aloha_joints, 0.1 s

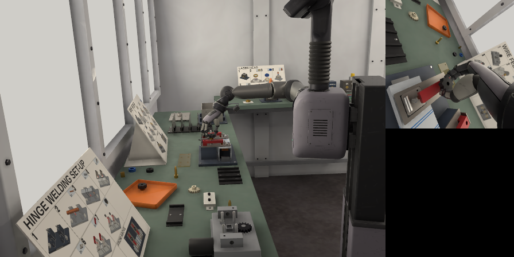R joints 102 83 77 103 -75 -55 -24, 482 -291 969, -1 -1 -100, 77 64 -2, 24, tips 9 20 104, 19 56 105, 4 56 105, -9 36 47. Torso joints 772. Base. Camera 111 1194 1403, 28 -93 -25, -96 -28 -5
[1.782, 1.443, 1.350, 1.798, -1.313, -0.966, -0.414, 0.30, 0.009, 0.020, 0.104, 0.019, 0.056, 0.105, 0.004, 0.056, 0.105, -0.009, 0.036, 0.047, 0.772, 0.000, 0.000, 0.000]

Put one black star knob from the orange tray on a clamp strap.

[1.820, 1.491, 1.310, 2.006, -1.815, -0.953, 0.440, 0.12, 0.017, 0.056, 0.088, 0.017, 0.037, 0.098, 0.004, 0.040, 0.098, -0.009, 0.036, 0.047, 0.772, 0.000, 0.000, -0.001]
